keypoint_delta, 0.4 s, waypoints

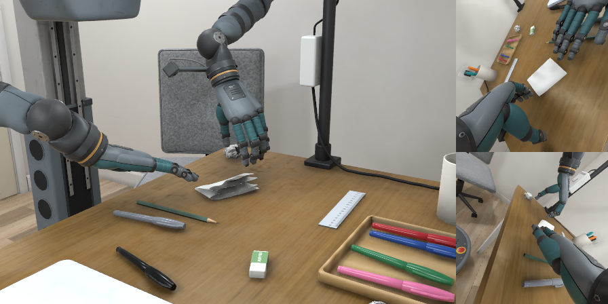R -155 342 768, 19 98 1, 77 -16 62, 30, tips 55 104 74, 27 144 97, 4 154 102, -18 145 98, -40 123 85. L 14 296 944, 7 98 17, -44 -12 89, 81, tips 15 1 124, 21 -94 125, 4 -95 125, -12 -95 121, -28 -96 107. Camera 1085, 0 30 95, 100 2 0

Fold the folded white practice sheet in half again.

R496500498503499503496500497t501500500i500500501m500500500r500500499 L502498493508504477489497516t500489500i500513500m500512500r500513500l500511503
